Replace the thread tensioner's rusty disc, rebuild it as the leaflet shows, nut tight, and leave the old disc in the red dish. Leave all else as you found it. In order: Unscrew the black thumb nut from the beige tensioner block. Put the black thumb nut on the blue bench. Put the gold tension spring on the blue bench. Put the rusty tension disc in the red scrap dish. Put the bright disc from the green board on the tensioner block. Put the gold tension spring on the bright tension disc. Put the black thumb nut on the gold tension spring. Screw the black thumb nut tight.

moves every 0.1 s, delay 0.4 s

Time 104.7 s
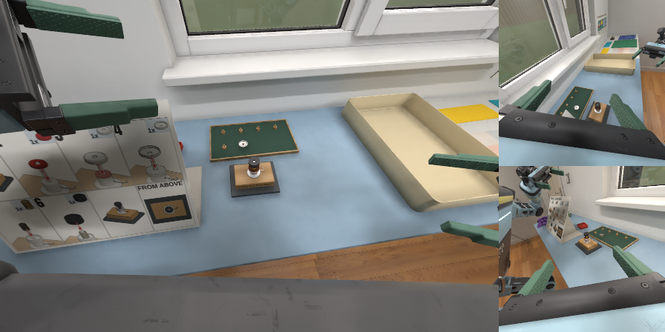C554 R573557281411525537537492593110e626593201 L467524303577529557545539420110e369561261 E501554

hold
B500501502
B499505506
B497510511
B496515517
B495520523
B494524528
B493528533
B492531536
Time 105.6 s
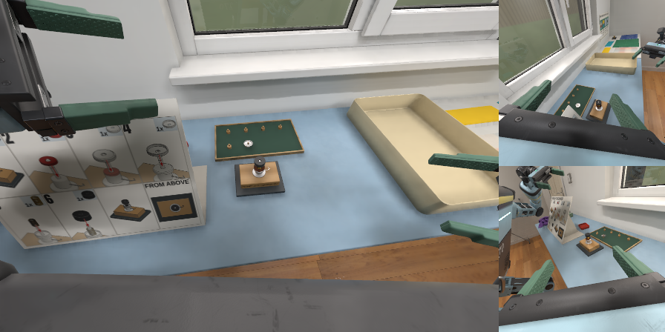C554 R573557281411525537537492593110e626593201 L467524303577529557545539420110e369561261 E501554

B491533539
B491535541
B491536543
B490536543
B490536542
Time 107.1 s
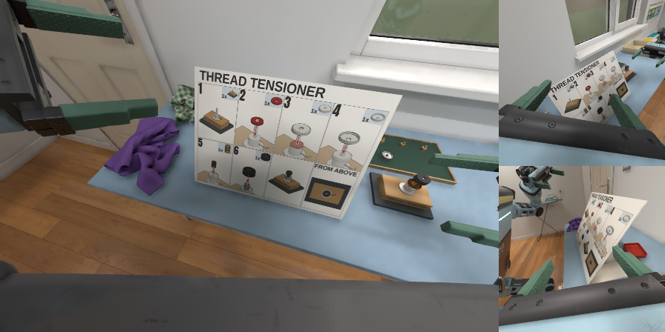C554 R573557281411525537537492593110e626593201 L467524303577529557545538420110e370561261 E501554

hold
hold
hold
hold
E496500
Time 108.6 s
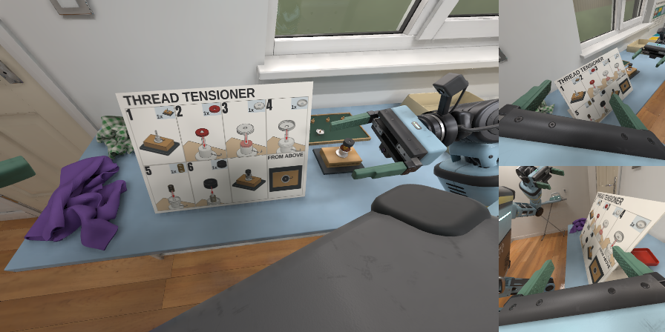C551 R534558312405525483480492598110e623594273 L433525272533529590582539457110e375562184 E468551

hold
hold
hold
hold
R501501504501501497500
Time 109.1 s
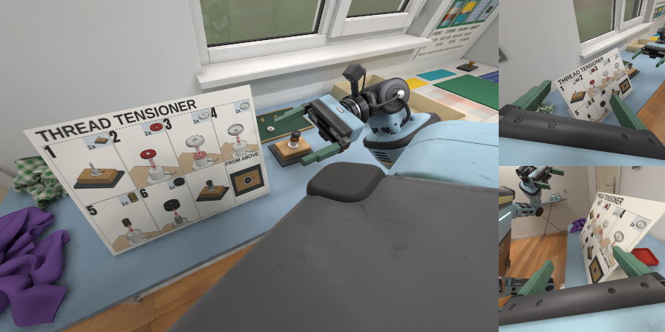C550 R519558317409525466463492593110e613594294 L427525260517529594588538473110e385562162 E458550

R503503509501502493460
R505505515502502488460
R507506520503503485460
R508507522503504483460
R508507522503504482465
R508507523503504482500
R509508523503504482500
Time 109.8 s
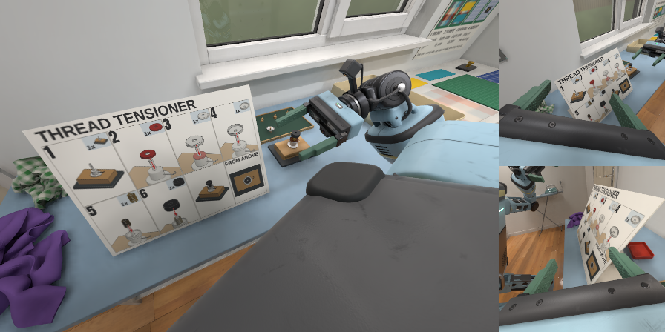C550 R521560321413538469465494593082e616586300 L427525260517529594588539473110e385562162 E458550

R510508522504504482500
R510508522504504482500
R509508523503504482500
R510509523503504481500
R510509522504504482500
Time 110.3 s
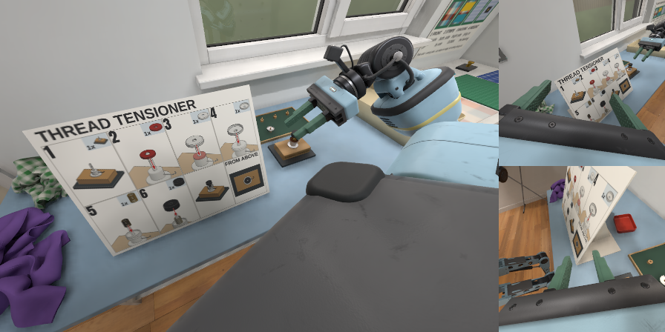C550 R525564334428566479471500596040e619568310 L427525260517529594588539473110e385562162 E458550

R510509521504504482500
R510510521504504482500
R510511521503504482500
R510513520503504482500
R510514518504504482500
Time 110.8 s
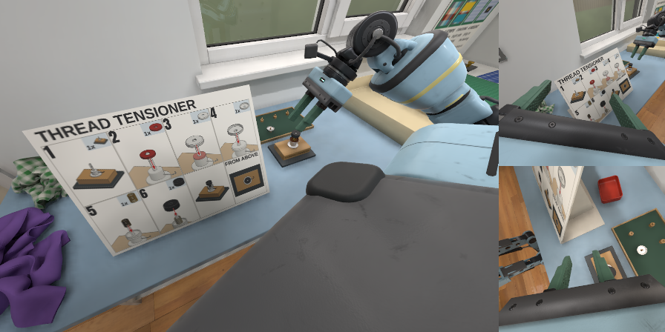C550 R530569346453587488479502598040e618550318 L427525260517529594588539473110e385562162 E458550

R509515515504503483500
R508515511503503485500
R505513506502503488500
R503509503502502492500
hold
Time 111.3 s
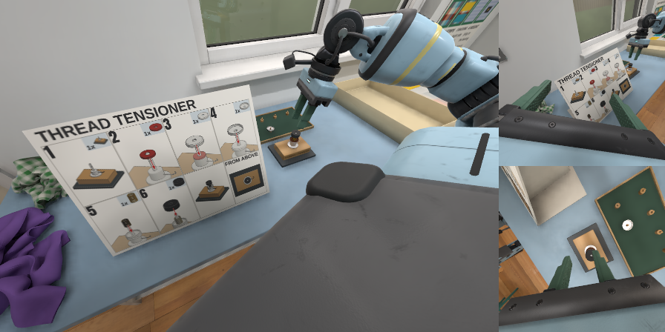C550 R536576357487599497487501599040e611534325 L427525260517529594588539473110e385562162 E458550

R500501500500500499500
hold
hold
hold
hold
